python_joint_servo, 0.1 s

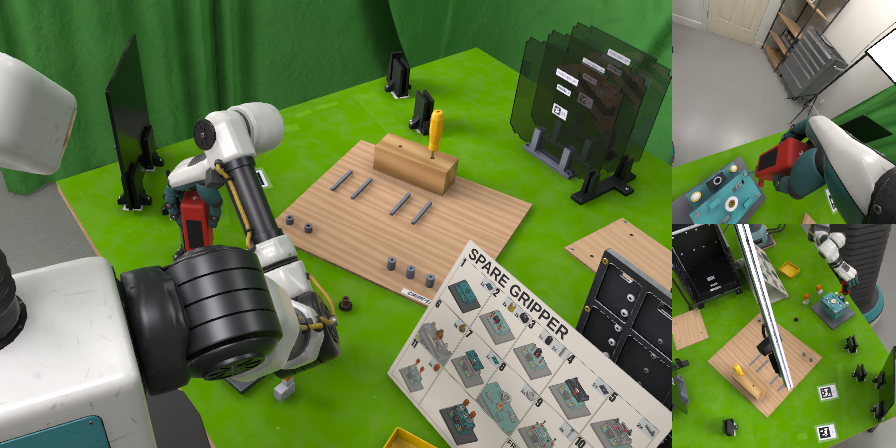R joints 25 24 105 53 -99 -31, 499 -260 288, -1 2 -100, 64 76 1, 38, tips 8 19 124, 22 70 125, 5 74 127, -12 65 122, -28 67 109. Torso joints 461. Base. Camera -435 -99 1088, 69 -31 -66, -38 -92 3
arm.servo_j([0.444, 0.421, 1.834, 0.930, -1.724, -0.544])
arm.gripper.move(0.038)
arm.move_thumb(0.008, 0.019, 0.124)
arm.move_index(0.022, 0.070, 0.125)
arm.move_middle(0.005, 0.074, 0.127)
arm.move_ring(-0.012, 0.065, 0.122)
arm.move_little(-0.028, 0.067, 0.109)
torso.move(0.461)
base.move(0.000, 0.000, 0.000)

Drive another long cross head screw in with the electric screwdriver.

arm.servo_j([0.441, 0.421, 1.836, 0.930, -1.723, -0.544])
arm.gripper.move(0.023)
arm.move_thumb(0.009, 0.034, 0.121)
arm.move_index(0.021, 0.062, 0.123)
arm.move_middle(0.005, 0.068, 0.125)
arm.move_little(-0.028, 0.066, 0.109)
